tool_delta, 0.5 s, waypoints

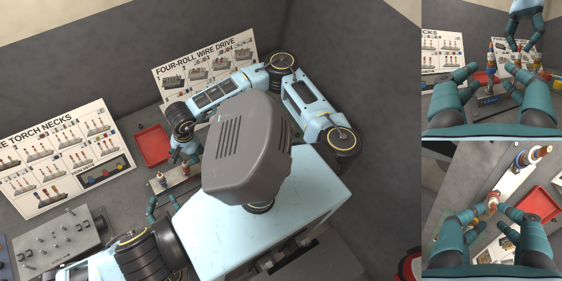R -94 903 465, 0 100 0, -92 0 39, 18, tips 18 -17 131, 19 17 131, -19 17 131, -19 -17 131. L -173 959 336, -11 -22 97, 99 0 11, 42, tips 19 29 131, 19 -30 132, -19 -29 131, -19 29 131. Base. Camera 1079, -2 86 50, 100 2 0

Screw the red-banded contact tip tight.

R501509500500499440501t500499500i500500500m500499500r500501499 L500500500500500500499t500500500i500500500m500500500r500500500 B500500500
